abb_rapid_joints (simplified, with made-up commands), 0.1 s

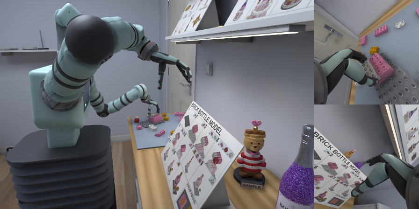R joints 121 87 -81 135 -148 123 -141, 413 -265 383, 16 -27 -95, 93 -27 23, 81, tips 13 -10 103, 18 89 104, 3 89 105. L joints 15 31 -1 120 50 -120 82, 453 342 61, 0 2 -100, -88 -47 -1, 55, tips 13 -5 105, 18 -72 105, 4 -72 105. Torso joints 273. Base. Camera 228 -883 504, 19 94 -29, 98 -20 -2
T_ROB_R: MoveAbsJ [121.2,86.6,-81.0,135.0,-148.0,123.2,-140.6], v10, fine, tool0;
T_ROB_R: g_MoveTo 80.6;
T_ROB_R: Set_thumb [12.7,-10.3,103.3];
T_ROB_R: Set_index [17.8,89.0,104.3];
T_ROB_R: Set_middle [3.4,89.5,105.3];
T_ROB_L: MoveAbsJ [14.9,31.3,-1.4,120.3,50.1,-120.5,82.2], v10, fine, tool0;
T_ROB_L: g_MoveTo 54.6;
T_ROB_L: Set_thumb [12.7,-5.0,104.6];
T_ROB_L: Set_index [18.1,-72.1,105.4];
T_ROB_L: Set_middle [3.5,-72.3,105.3];
Set_torso [273.4];
Set_base [0.0,0.0,0.0];

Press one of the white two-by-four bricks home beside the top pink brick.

T_ROB_R: Set_thumb [12.6,-10.2,103.3];
T_ROB_L: MoveAbsJ [14.6,31.5,-1.1,120.0,50.2,-119.4,81.8], v20, fine, tool0;
T_ROB_L: g_MoveTo 50.8;
T_ROB_L: Set_thumb [12.7,-7.4,104.7];
T_ROB_L: Set_index [18.1,-70.4,105.4];
T_ROB_L: Set_middle [3.5,-71.2,105.2];
